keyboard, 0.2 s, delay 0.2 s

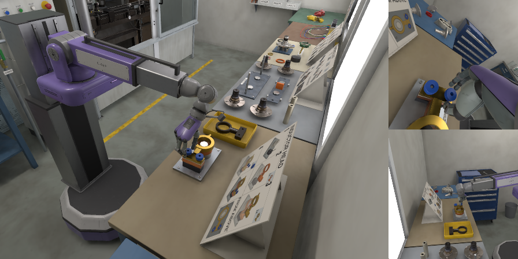R 3 640 670, 0 100 1, -69 1 -72, 38, tips 15 21 122, 24 74 123, 6 73 122, -8 29 69, -17 31 60. Camera 1594, 3 62 78, 100 -4 0

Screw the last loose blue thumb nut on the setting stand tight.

> w1 q24 x1 thumb 0 1 1 ring 0 1 3 little -1 1 1
